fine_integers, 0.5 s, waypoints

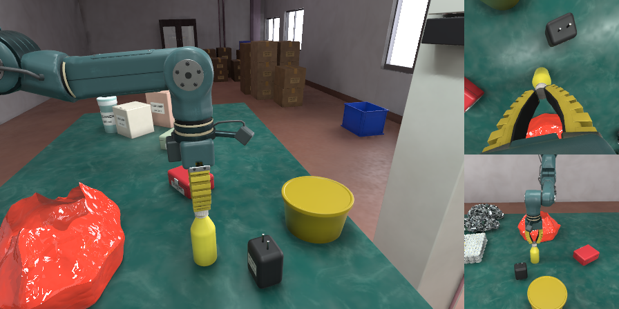R 301 -87 137, 0 0 -100, 5 -100 0, 14. Camera 290 -516 426, 15 90 -42, 98 -18 -3
30101,-8712,13741,31391,740,-67,1427

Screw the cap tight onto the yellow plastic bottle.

29807,-8738,12844,31395,735,-66,1310
